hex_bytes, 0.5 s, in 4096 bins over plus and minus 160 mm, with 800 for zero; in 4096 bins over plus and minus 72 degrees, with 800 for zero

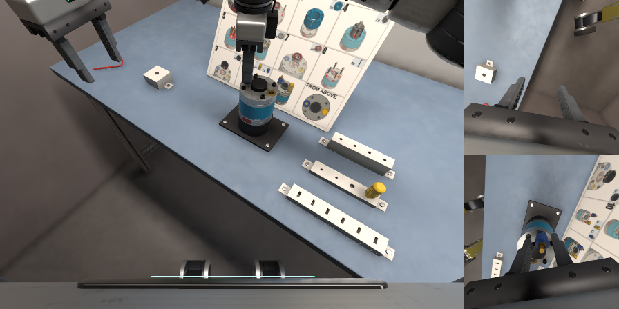R 34 278 396, 0 100 0, 10 0 100, 35. L -239 227 340, 0 100 0, -44 0 -90, 59. Base. Head 0 57. Camera 439, 0 84 54, 100 0 0

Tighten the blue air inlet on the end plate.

8008008008007FF7FBC65800800800800800800758800800800800800
